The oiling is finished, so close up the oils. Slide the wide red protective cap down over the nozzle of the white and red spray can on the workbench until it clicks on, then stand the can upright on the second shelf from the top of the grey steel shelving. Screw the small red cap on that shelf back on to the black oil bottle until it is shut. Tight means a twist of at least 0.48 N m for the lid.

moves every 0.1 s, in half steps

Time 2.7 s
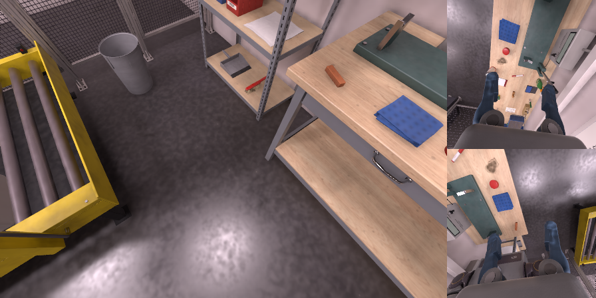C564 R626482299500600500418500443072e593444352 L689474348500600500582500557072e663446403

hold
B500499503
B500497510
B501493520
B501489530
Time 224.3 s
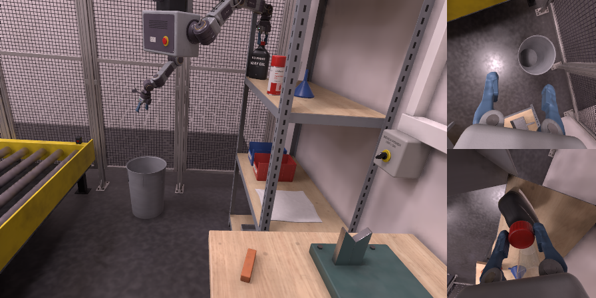C523 R561506697501600500580499560038e512454648 L373628698471594515549501587072e424541727

R500484500498496502500 L579524441484490481500
R500486500500492502500 L594524434482490478500
R500490496500484502500 L604520433480490476500
R501494492500480500500 L610516433480490476500e525488488
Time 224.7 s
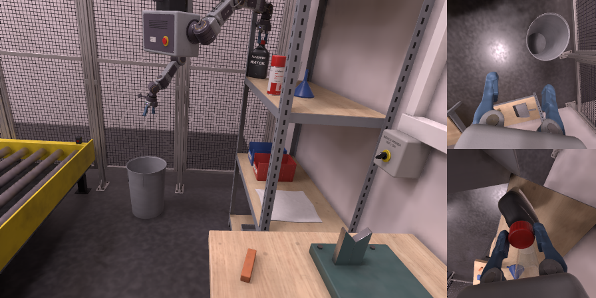C523 R561504696500600500577500564038e512454648 L388631688482598504545504589072e429540724

R499488488500474500500 L612510436480490474500
R499488486500474500500 L616506438480490474500
R497488484500474500500 L618500440480490472500
R498492480500474500500 L621496444482492472500
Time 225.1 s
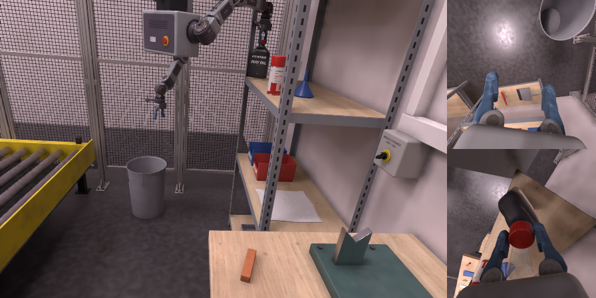C523 R561504694500600500566500575038e511452647 L407632677497600493540508591072e433537723

R498494480500474500500 L623488450483492470500
R498494480500474500500 L626484455483492470500e524478496
R500494482500474500500 L630478457483492468500
R499494484500472500500 L630476459483492468500
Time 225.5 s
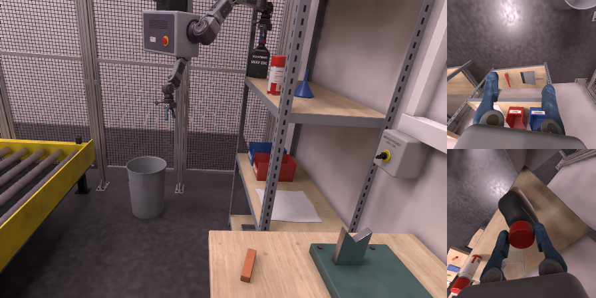C523 R560504691500600500554500584038e510449644 L428630670514598484538510592072e438534721

R499496486500472502500 L630468461485492469500
R501496490500474500500 L630464465485492469500
R501498494 L629458471487492467500e518474498
R500500498500490500500 L627452475487492467500
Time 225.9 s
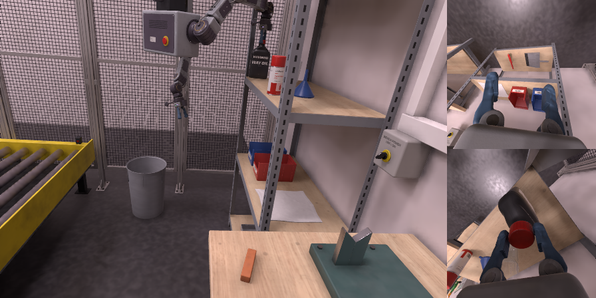C523 R560504689500600500542500591038e510448643 L449623664532592477536511593072e442529720

R500504500 L624444481487492467500
R502508500 L626438487487492467500
R502506500 L625432491489492465500
R502504500 L623426495489492465500
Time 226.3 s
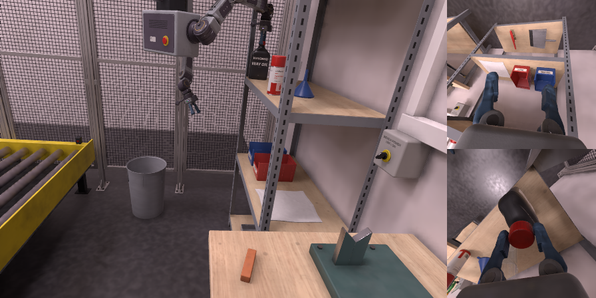C523 R560506689500600500541500591038e510449643 L470613662550583473533511594072e445524720

L621420496489492465500e514466505
L618416500491490463500
L614412506491490463500
L612408510493490463500
